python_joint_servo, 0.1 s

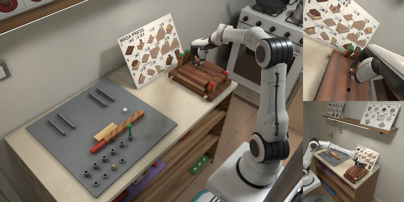R joints 33 21 96 18 34 -47, 656 -308 110, 1 2 -100, 97 -25 1, 8, tips 21 46 177, 22 88 178, 9 62 96, -14 58 86, -32 58 77. Torso joints 480. Base. Camera -71 761 1070, 51 -50 -71, -70 -72 1
arm.servo_j([0.583, 0.375, 1.677, 0.306, 0.597, -0.812])
arm.gripper.move(0.008)
arm.move_thumb(0.021, 0.046, 0.177)
arm.move_index(0.022, 0.088, 0.178)
arm.move_middle(0.009, 0.062, 0.096)
arm.move_ring(-0.014, 0.058, 0.086)
arm.move_little(-0.032, 0.058, 0.077)
torso.move(0.480)
base.move(0.000, 0.000, 0.000)

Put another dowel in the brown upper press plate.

arm.gripper.move(0.006)
arm.move_index(0.022, 0.086, 0.178)
arm.move_middle(0.009, 0.062, 0.103)
arm.move_ring(-0.014, 0.058, 0.089)
arm.move_little(-0.031, 0.056, 0.082)
